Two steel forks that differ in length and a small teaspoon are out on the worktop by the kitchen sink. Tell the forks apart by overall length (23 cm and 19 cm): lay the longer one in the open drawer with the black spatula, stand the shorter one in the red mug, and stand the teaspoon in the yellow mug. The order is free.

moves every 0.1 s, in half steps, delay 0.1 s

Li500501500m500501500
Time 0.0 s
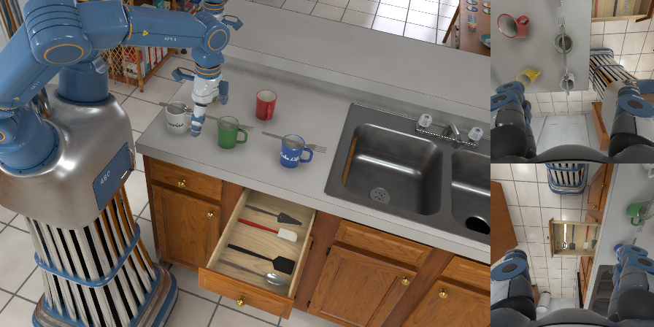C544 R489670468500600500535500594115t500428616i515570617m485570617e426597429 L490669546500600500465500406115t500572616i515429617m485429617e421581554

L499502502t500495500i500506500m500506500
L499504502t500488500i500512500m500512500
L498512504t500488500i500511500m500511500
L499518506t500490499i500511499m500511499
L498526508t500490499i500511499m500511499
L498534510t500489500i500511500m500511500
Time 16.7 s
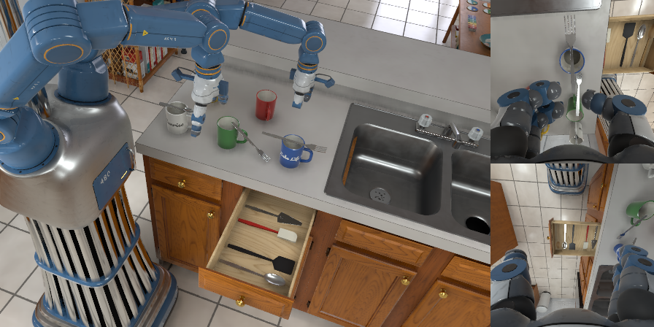C544 R489670468500600500535500594115t500428616i515570617m485570617e426597429 L560702529500600500465500406022t500523608i515478610m485479609e483638530

R492500485 L497500497503500497500
R482498472 L494502493511500496500
R475498460 L492502488513500495500
R466500445 L490506484518500495500
R462500434 L488508483521500492500
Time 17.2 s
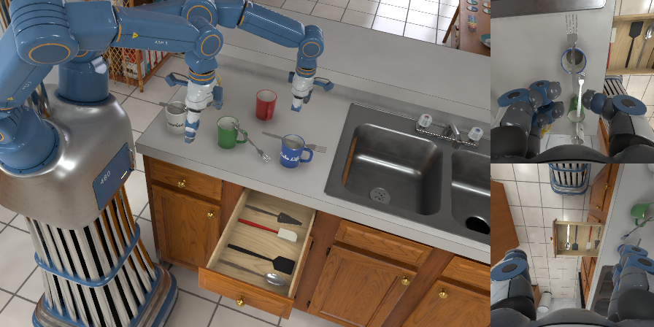C544 R485670461500600500535500594115t500428616i515570617m485570617e422595425 L559703527503600508465508407022t500523608i515478610m485479609e482634528

R460498429 L485514480527500490500
R459498428 L483516479532500488500e486472454
R457498427 L481522476535500487500e486482445
R459498426 L478528472533500487500e485490433
R459500426 L475534473533500487500
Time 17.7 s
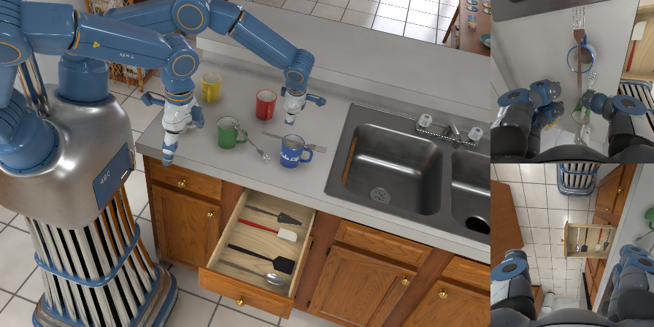C544 R474670441500600500535500594115t500428616i515570617m485570617e408589415 L555708521513593535467537413022t500523608i515478610m485479609e478626516

R459500426 L476536476535500487500
R459498426 L477540478534500489500
R459498426 L477540483534500489500
R460498429 L476542485535502487500
R461498431 L477542487535502487500
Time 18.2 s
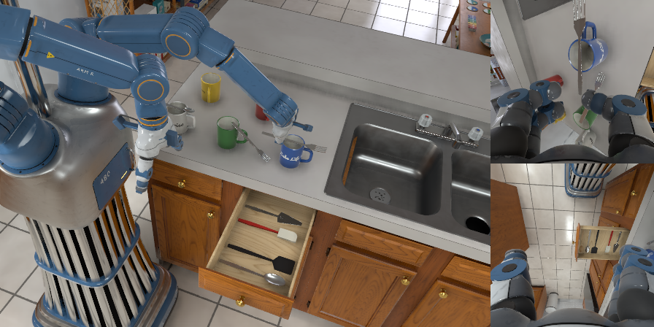C544 R463670420500600500535500594115t500428616i515570617m485570617e394586410 L548719515522575562473566430022t500523608i515478610m485479609e475632495

R465498442 L480540491533500487500
R475500455 L483540494533500487500
R483500470 L486540498535500487500
R491500482 L487538500535500487500
R495500491 L488536503535500487500
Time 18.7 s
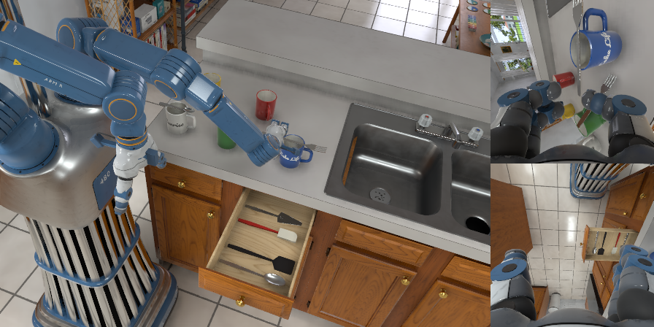C544 R456670408500600500535500594115t500428616i515570617m485570617e385584409 L543730513530548582483588455022t500523608i515478610m485479609e470651479

L488534508532500488500
L490530511529500489500
L494528513529500489500
L497526516524500491500
L500524520519500493500
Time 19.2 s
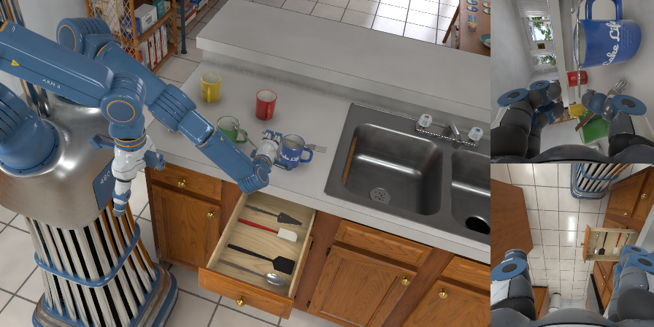C544 R456670407500600500535500594115t500428616i515570617m485570617e385584409 L541739515534519592493598482022t500523608i515478610m485479609e466675477

L501520522513500495500
L502516525511502496500
L505512527
L508512530
L508508530500500500500
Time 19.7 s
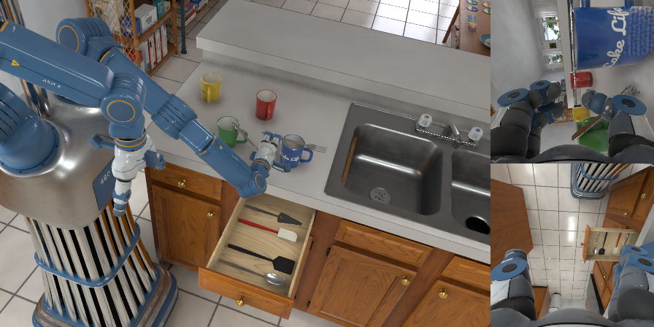C544 R456670407500600500535500594115t500428616i515570617m485570617e385584409 L542744522535509593496600492022t500523608i515478610m485479609e467687483

L508506530
L509504528
L510504527
L509502524
L508502521
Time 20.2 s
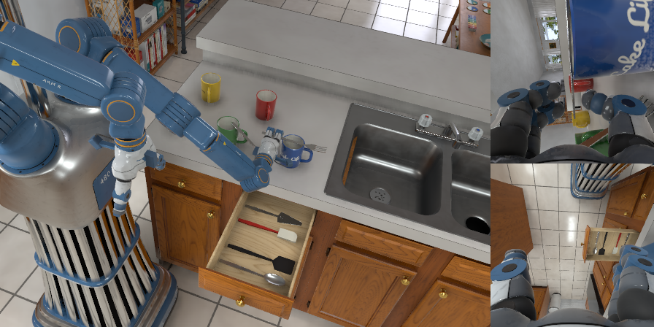C544 R456670407500600500535500594115t500428616i515570617m485570617e385584409 L545745529535509593496600492022t500523608i515478610m485479609e469689487

L505500518
L503500512
L503500508
L502500505
hold
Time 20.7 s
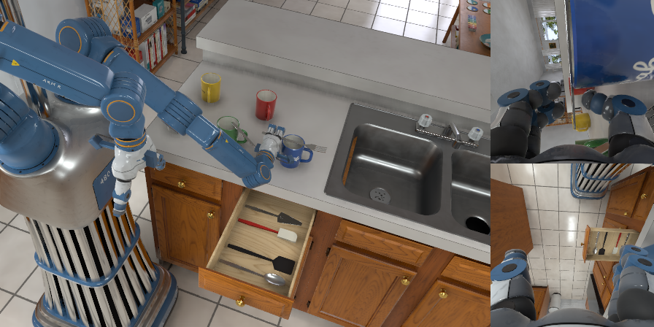C544 R456670407500600500535500594115t500428616i515570617m485570617e385584409 L546746533535509593496600492022t500523608i515478610m485479609e470690490

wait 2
L499500502t500495500i500505500m500504501
L499502502
Lt500495500i500506500m500505500
Lt500494500i500506500m500506500
Lt500495500i500506500m500506500
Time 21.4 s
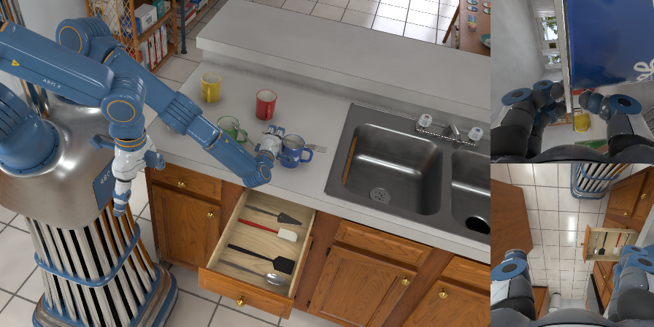C544 R456670407500600500535500594115t500428616i515570617m485570617e385584409 L546746534535509593496600492014t500519608i515482610m485482610e470690490

Lt500494500i500507502m500506502
Lt500494499i500507501m500507501
Lt500494499i500507500m500507500
Lt500498499i500501499m500503499
Lt500498497i500503497m500502497
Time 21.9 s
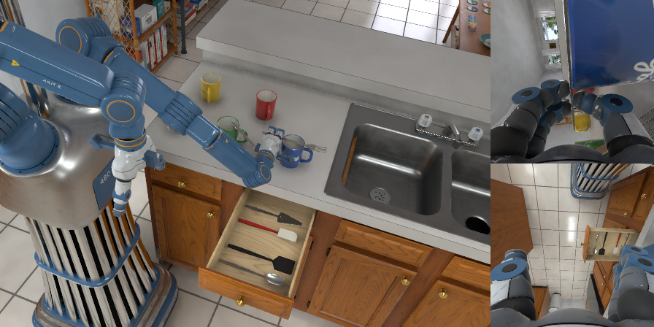C544 R456670407500600500535500594115t500428616i515570617m485570617e385584409 L546746533535509593496600492000t500511608i515489612m485489612e470690490

Lt500496495i500505495m500504495
Lt500494495i500507495m500505495
hold
Lt500496497m500504498
hold
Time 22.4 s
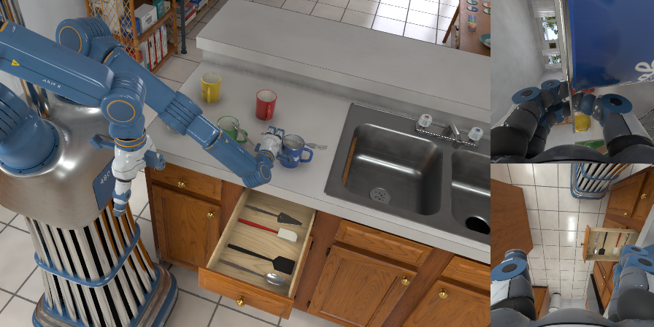C544 R456670407500600500535500594115t500428616i515570617m485570617e385584409 L546746534535509593496600492000t500510606i515489611m485490610e470690490

hold
L498498499m500505497
L498494499
L499490497
L500486500
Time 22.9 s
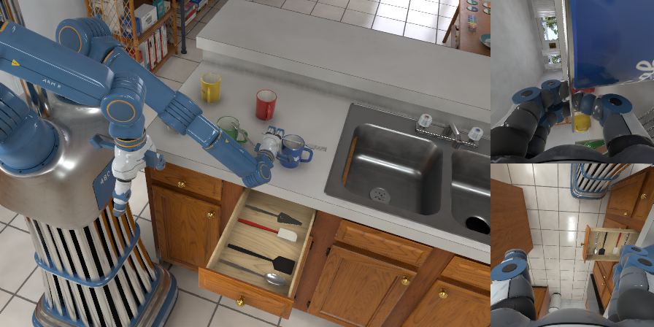C544 R456670407500600500535500594115t500428616i515570617m485570617e385584409 L546746533535509593496600492000t500510607i515490611m485490610e470689490

L500486500
L500486500
L500488500
L500490500
hold
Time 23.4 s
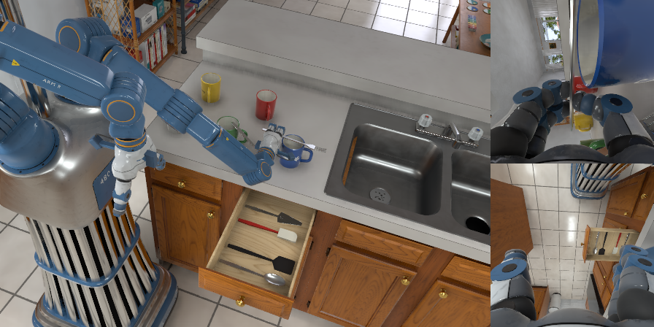C544 R456670407500600500535500594115t500428616i515570617m485570617e385584409 L546743533535509593496600492000t500511607i515491611m485489611e470686487

hold
hold
L498498499
L496496498
L497494497
L496492494
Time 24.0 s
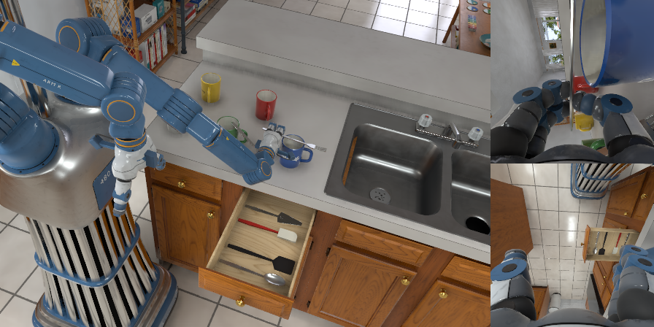C544 R456670407500600500535500594115t500428616i515570617m485570617e385584409 L546742533535509593496600492000t500511607i515491611m485489611e470685486

L494490489
L492488483
L489486475t500496498i500504497m500506496
L488486470
L487486465498498499500
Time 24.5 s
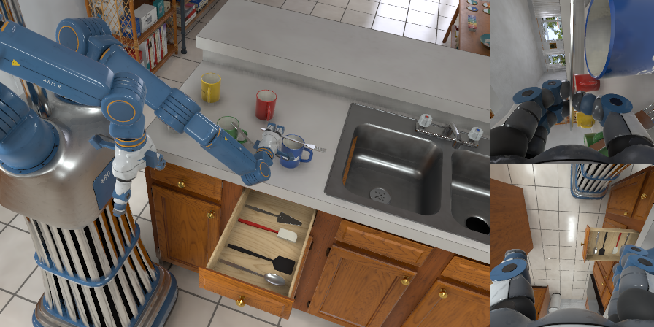C544 R456670407500600500535500594115t500428616i515570617m485570617e385584409 L545739529535509593496600492000t500511607i515491611m485489611e469682483

L487488461496498500500
L486490454492500503500
L483494452491500505500
L482494450489500504500
L481496447488500503500
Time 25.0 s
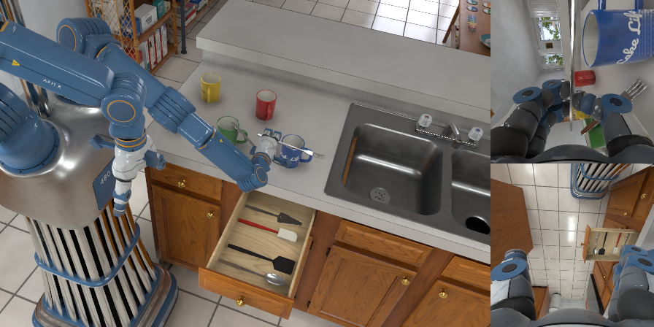C544 R456670407500600500535500594115t500428616i515570617m485570617e385584409 L541736517534514593494599487000t500511607i515491611m485489611e466676476

L481498445488500503500
L480498442488500503500
L479500440487500505500m499507495
L479502442487500505500
L479504442488498503500
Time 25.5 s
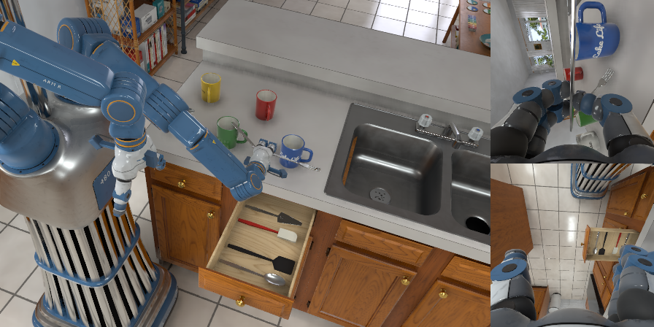C544 R456670407500600500535500594115t500428616i515570617m485570617e385584409 L535736502534527590490596475000t500511607i515491611m485489611e462670470

L479506440488498503500
L479508442487500505500
L480508444487500505500
L483506450489500504500
L486508458489500504500
